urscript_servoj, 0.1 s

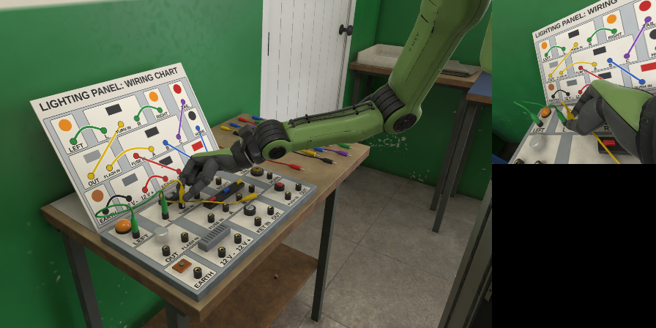R joints -6 23 91 -27 92, 541 -314 889, 67 42 -61, 53 -85 0, 0, tips 16 36 124, 16 58 125, 7 45 63, -11 43 56. Torso joints 819. Camera 588 395 1332, -22 -86 -47, -97 25 1
servoj([-0.1017, 0.4036, 1.5909, -0.4752, 1.6016])
rq_move(254)
set_thumb([0.016, 0.036, 0.124])
set_index([0.016, 0.058, 0.125])
set_middle([0.007, 0.045, 0.063])
set_ring([-0.011, 0.043, 0.056])
set_torso([0.819])

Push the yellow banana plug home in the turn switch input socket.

servoj([-0.0964, 0.4272, 1.5856, -0.4815, 1.6298])
rq_move(255)
set_thumb([0.017, 0.052, 0.118])
set_index([0.019, 0.042, 0.119])
set_ring([-0.010, 0.044, 0.056])
